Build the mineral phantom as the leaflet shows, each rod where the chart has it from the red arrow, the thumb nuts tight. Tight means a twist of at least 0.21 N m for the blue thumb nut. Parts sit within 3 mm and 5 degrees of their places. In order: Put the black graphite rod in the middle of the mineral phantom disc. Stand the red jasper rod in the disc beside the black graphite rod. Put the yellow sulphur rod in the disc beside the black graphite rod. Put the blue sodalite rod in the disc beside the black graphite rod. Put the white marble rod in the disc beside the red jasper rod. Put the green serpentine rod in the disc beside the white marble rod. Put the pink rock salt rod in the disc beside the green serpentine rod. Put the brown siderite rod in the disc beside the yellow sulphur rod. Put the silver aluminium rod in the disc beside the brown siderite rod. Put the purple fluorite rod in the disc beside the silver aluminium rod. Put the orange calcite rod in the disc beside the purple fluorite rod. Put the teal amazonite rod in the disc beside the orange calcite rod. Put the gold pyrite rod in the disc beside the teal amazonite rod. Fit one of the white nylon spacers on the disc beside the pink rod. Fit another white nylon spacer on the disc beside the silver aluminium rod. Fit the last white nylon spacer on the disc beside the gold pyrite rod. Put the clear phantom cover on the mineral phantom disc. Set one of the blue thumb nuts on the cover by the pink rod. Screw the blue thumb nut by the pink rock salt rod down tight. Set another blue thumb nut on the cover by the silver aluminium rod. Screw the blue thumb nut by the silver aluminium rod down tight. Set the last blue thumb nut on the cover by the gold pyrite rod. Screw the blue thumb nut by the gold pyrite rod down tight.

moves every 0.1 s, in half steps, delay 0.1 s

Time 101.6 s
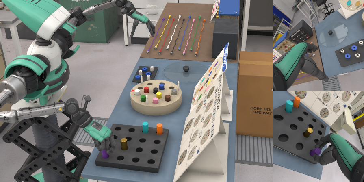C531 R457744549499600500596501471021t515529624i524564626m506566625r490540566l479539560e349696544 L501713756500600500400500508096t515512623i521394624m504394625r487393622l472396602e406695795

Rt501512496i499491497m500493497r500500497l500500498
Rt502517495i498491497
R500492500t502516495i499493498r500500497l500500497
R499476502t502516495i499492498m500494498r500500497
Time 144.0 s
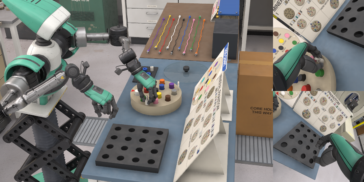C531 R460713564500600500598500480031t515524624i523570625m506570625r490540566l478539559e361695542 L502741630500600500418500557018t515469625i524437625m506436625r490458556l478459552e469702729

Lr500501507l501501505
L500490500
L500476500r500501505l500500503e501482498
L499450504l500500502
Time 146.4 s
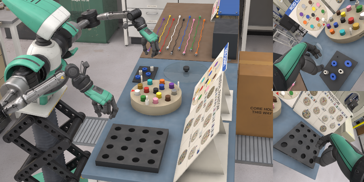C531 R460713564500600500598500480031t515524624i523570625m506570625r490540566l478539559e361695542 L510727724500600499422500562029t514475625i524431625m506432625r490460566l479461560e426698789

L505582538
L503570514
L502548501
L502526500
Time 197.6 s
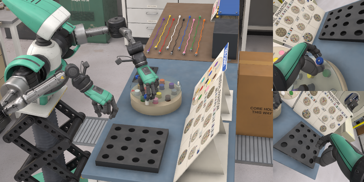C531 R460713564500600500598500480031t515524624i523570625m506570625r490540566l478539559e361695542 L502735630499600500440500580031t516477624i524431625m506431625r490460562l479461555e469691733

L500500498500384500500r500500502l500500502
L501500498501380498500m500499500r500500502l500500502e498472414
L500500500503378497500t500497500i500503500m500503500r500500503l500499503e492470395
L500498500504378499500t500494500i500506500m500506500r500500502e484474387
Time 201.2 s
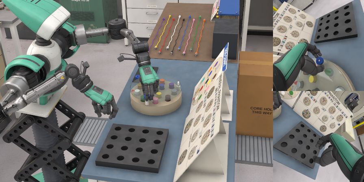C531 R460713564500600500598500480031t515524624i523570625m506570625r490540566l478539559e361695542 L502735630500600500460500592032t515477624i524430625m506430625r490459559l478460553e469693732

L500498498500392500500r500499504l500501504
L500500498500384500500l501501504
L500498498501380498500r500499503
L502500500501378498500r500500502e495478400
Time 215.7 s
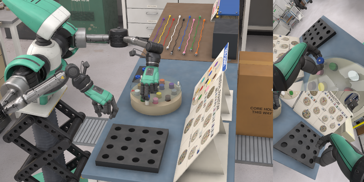C531 R460713564500600500598500480031t515524624i523570625m506570625r490540566l478539559e361695542 L502735630499600499528501596021t515472624i524436625m506437625r490457555l478459550e470701722

L498494500t503501500i500498500m500497500
L498478500t502501500i500497500m500497500
L499458506t500506500i500492500m500492500r500501502l500501501
L498436525t498509499i500491500m500491500r500504504l500501503
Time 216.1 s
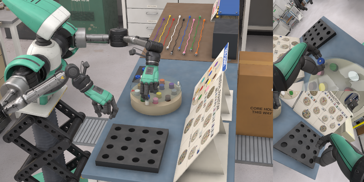C531 R460713564500600500598500480031t515524624i523570625m506570625r490540566l478539559e361695542 L502732630499600499528501596026t518475624i523433625m506434625r490457556l478459550e470701722

L500432543500496500500t498507500r500501505l501502506
L500452545500482500500t498503500m500496500r500501503l500500504e497476550
L501480547500468500500r500500506l500501503e493482567
L498494562500462500500t499499500l500500502e487492585
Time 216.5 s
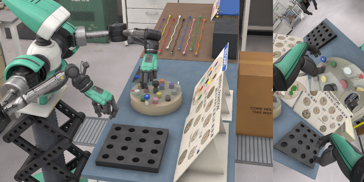C531 R460713564500600500598500480031t515524624i523570625m506570625r490540566l478539559e361695542 L502722637500600499521501598042t516482624i523425625m506425625r490459561l478460556e470696728

L496496581500460500500r500501505
L499500591500460502500r500500502l501500502
L499502593500460502500
L501500590500460502500l500500502
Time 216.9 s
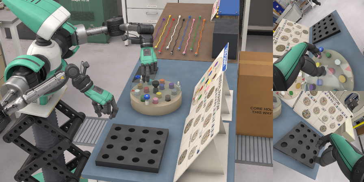C531 R460713564500600500598500480031t515524624i523570625m506570625r490540566l478539559e361695542 L502722653500600499493501600042t515482624i523425625m506425625r490460566l479461558e466696746

L500498586502460500500
L500498586502460500500l500500501e454492575
L498498587502460501500t500499500i500499500e449488572
L498498589500460502500t500495499i500501500m500502499r500500499l501500499
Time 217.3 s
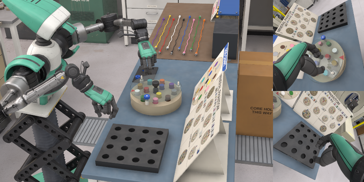C531 R460713564500600500598500480031t515524624i523570625m506570625r490540566l478539559e361695542 L502722670501600499466501594042t515482624i523425625m506425625r490460566l478461559e457696763

L497498591500460502500t499500500i500499500m499500500r499500500l501500500
L499500591502462500500i500500501m500500501r500500501
L501500590502462500500i500500501r500500501
L501502590502460501500
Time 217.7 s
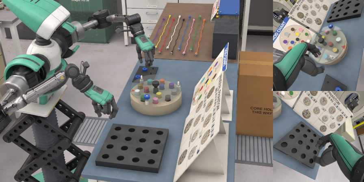C531 R460713564500600500598500480031t515524624i523570625m506570625r490540566l478539559e361695542 L501721688501600499442501581041t515481624i523424625m506425625r490460566l479461559e446695776

L501504590500460502500m500501500
L499502591500460500500
L498500589500460500500
L500498578502460500500t500499500
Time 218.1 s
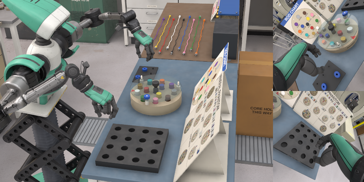C531 R460713564500600500598500480031t515524624i523570625m506570625r490540566l478539559e361695542 L501722706500600499421501562041t515481624i523425626m506426626r490460566l479461559e433695785

L500498562502460501500
L500500545502460501500
L501506539500462502500
L498516546500470500500
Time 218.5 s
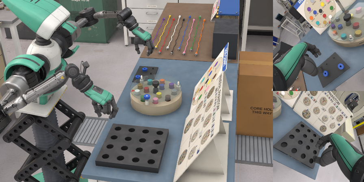C531 R460713564500600500598500480031t515524624i523570625m506570625r490540566l478539559e361695542 L501722718500600500407500538040t515481624i523425626m506426626r490460566l479461559e425695790

L499532556500480500500
L498562560
L500586551
L499594531
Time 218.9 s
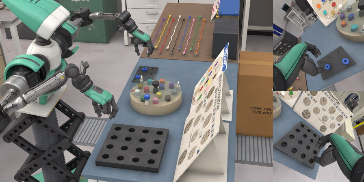C531 R460713564500600500598500480031t515524624i523570625m506570625r490540566l478539559e361695542 L501731729500600500404500526040t515480624i523425626m506426626r490460566l479461559e417696792

L499582513502500500500
L499558502e495508503
L498536500e499508502
Le499504502
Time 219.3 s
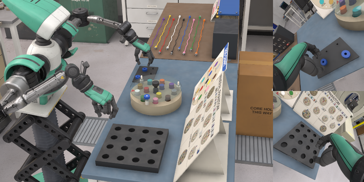C531 R460713564500600500598500480031t515524624i523570625m506570625r490540566l478539559e361695542 L501746732500600500404500526040t515480624i523425626m506426626r490460566l479461559e413696794

L500502500
hold
hold
L502506501
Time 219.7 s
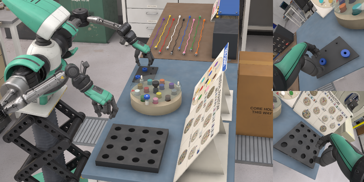C531 R460713564500600500598500480031t515524624i523570625m506570625r490540566l478539559e361695542 L501747732500600500404500526040t515480624i523425626m506426626r490460566l479461559e412697794

L504514501t500498500i501503499m500502499
L505524503t500496500i500504499m500503499r500500499
L502528501t500499500i500503500m500503500
L500528502t500494500i500507500m500507500
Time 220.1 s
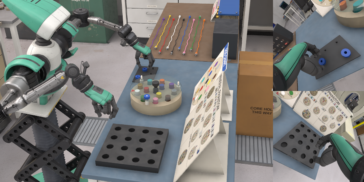C531 R460713564500600500598500480031t515524624i523570625m506570625r490540566l478539559e361695542 L502750732500600500404500526035t515478624i524428625m506428625r490460566l479461559e413697793

L500520500t500496500i500504500m500504500
L500510500i500505500m500505500
Lt500496500i500504500m500504500
Li500504500
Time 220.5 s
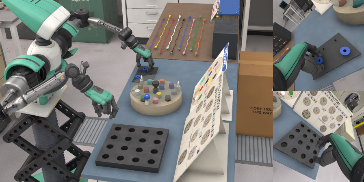C531 R460713564500600500598500480031t515524624i523570625m506570625r490540566l478539559e361695542 L502754732500600500404500526026t515474624i524433625m506433625r490460566l479461559e413697793

Lt500496500m500501500
Lt501491498i499504499m500504498l500500499
L500492500t502482494i499508497m500508496r500500497l500500497
L500476500t502480494i499509497m500510496
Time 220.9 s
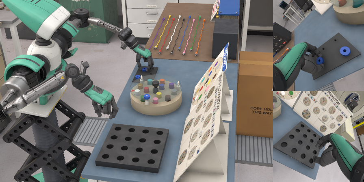C531 R460713564500600500598500480031t515524624i523570625m506570625r490540566l478539559e361695542 L502754732500600500404500526022t515472624i523436625m506435625r490460565l479461559e413697793

L500450500t501483495m500508497r500500497
L499420502m499509497r500500497l501499498
L500400498t501484495l501499498
L502390491t502485496r500500497l501499498
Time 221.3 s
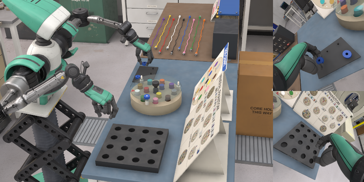C531 R460713564500600500598500480031t515524624i523570625m506570625r490540566l478539559e361695542 L502742732500600500403500526020t515471624i524436625m506436625r490460562l479460556e413697794

L514400470m500508497r500500497l500500498
L530418446500504500500t501486496i499507498l500500498
L545446420500508502500m500507498r500499497l500500498e600494464
L552470406500512500500t501487496l500499498e600490454
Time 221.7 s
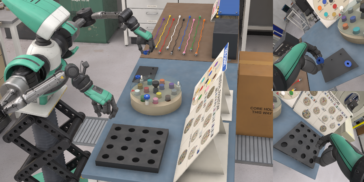C531 R460713564500600500598500480031t515524624i523570625m506570625r490540566l478539559e361695542 L505724725500600500404500528020t515471624i524437625m506436625r490460559l479460553e421696791

L552488399500514500500
L551498395500512500500t501488497i498506499r499499499
L552500395500512500500m500506498l500499499
L554502397500510498500r499498499
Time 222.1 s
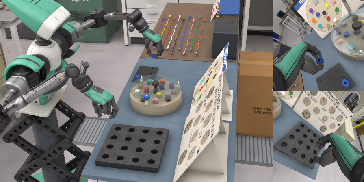C531 R460713564500600500598500480031t515524624i523570625m506570625r490540566l478539559e361695542 L516721705499600500407499536020t515471624i524436625m506436625r490459557l478459551e440694781

L556502398500510498500t501489497i499506498
L556500397500510498500
L554498397500512498500t501490498i500505499e558490415
L552500397498512499500m500505498
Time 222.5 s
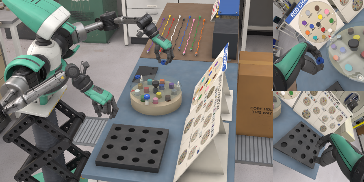C531 R460713564500600500598500480031t515524624i523570625m506570625r490540566l478539559e361695542 L527721684499600501410499543021t515472624i523437625m506436625r490457556l478458551e456694764

L550500400498512499500i499505499
L553502401500512498500
L548512415500510498500t501491498i499504499
L537532438t501492498m500504499
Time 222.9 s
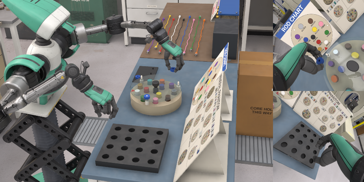C531 R460713564500600500598500480031t515524624i523570625m506570625r490540566l478539559e361695542 L537721664499600501414499551021t515472624i524437626m506436625r490457556l478458551e466692745

L523544466
L512542489t501493498i499503499
L504526501l500501501
Lr500500501
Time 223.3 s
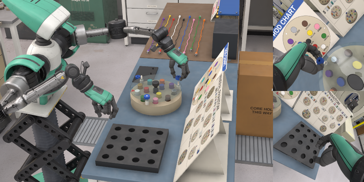C531 R460713564500600500598500480031t515524624i523570625m506570625r490540566l478539559e361695542 L541728658499600501414499552021t515472624i523436626m506436626r490457556l478458551e468695735

L500502500500500498500t501492498
Lt501491498i500505499m500505498
Lt501490498r500500499
Ll501499499
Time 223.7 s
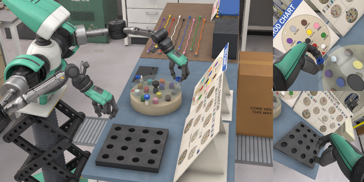C531 R460713564500600500598500480031t515524624i523570625m506570625r490540566l478539559e361695542 L541729658500600500414500552021t515472624i524436626m506436625r490457557l478459552e468696736

L500504502
L500510502t501491498
L500514502t501492498i499504498m500504498r500499500
L499512502t500493498
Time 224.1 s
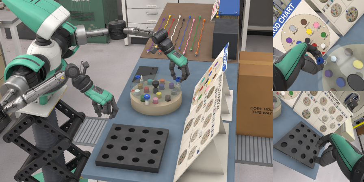C531 R460713564500600500598500480031t515524624i523570625m506570625r490540566l478539559e361695542 L541731658500600500414500552021t515472624i524437626m506436625r490457556l478458551e468696736

L499512502i499503499
L500512502t501491498i499504499
L500514502t501487497i499505499m500506498e500498502
Li499506498
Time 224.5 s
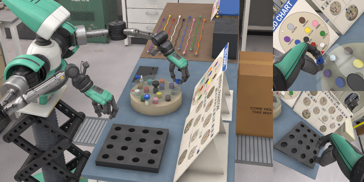C531 R460713564500600500598500480031t515524624i523570625m506570625r490540566l478539559e361695542 L541733658500600500414500552021t515472624i524436625m506436625r490457556l478458551e468697737

L500502502
hold
hold
L500502502500538500500
L500502502500574500500
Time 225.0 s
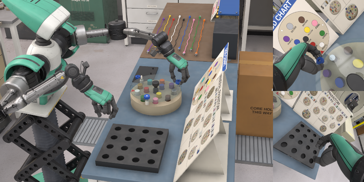C531 R460713564500600500598500480031t515524624i523570625m506570625r490540566l478539559e361695542 L541734658500600500415500553020t515472624i524436625m506436625r490457556l478458551e468697737

L500502502500594500500
L500502500500596500500
L500502500498588500500
L502502501498580500500
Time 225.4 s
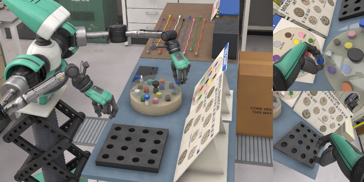C531 R460713564500600500598500480031t515524624i523570625m506570625r490540566l478539559e361695542 L541734658500600501462499592020t516471624i524436625m506436625r490457556l478458551e469700733

L500502502500564500500t499493498i499504499m500503499
L498500500500536500500t500499500i500501500m500501500
L498500500500500500500t500501500i500499500m500499500
L499500502500462500500t500501500i500498500m500498500
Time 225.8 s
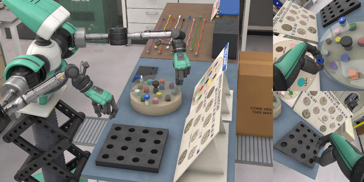C531 R460713564500600500598500480031t515524624i523570625m506570625r490540566l478539559e361695542 L541734658500600500496500600022t516472624i524435625m506435625r490457556l478458551e470698719

L499500502500436500500t500502500i500498500m500498500e499512584
L498498500500422500500t500503500i500497500m500498500
L498498499500410500500t500503500i500497500m500497500
L498498499500400500500i500497500
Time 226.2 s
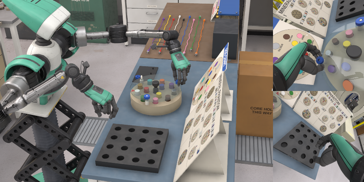C531 R460713564500600500598500480031t515524624i523570625m506570625r490540566l478539559e361695542 L541734659500600501454499589028t516475624i524432625m506432625r490457556l478458551e469700732

L498498499498394500500m500498500
L500498498498392500500r500500503l500501501e502490489
L500498498500388500500t499501500r500502506l501502505
L500500498500382500500t499499500i499501500m500501500r500503510l501503509
